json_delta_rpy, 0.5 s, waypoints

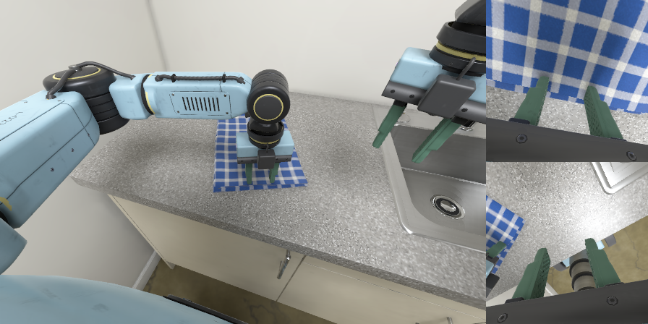R 386 -133 194, 0 0 -100, -33 -94 0, 44. L 403 76 21, -1 0 -100, 37 -93 0, 44. Camera 98 24 396, 66 21 -72, 30 -95 0

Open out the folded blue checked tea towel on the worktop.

{"right": {"position": {"x": -0.8, "y": 0.6, "z": -0.5}}, "left": {"position": {"x": 0.0, "y": 0.0, "z": -6.0}, "rotation": {"roll": 0.1, "pitch": -0.1, "yaw": 0.0}}}
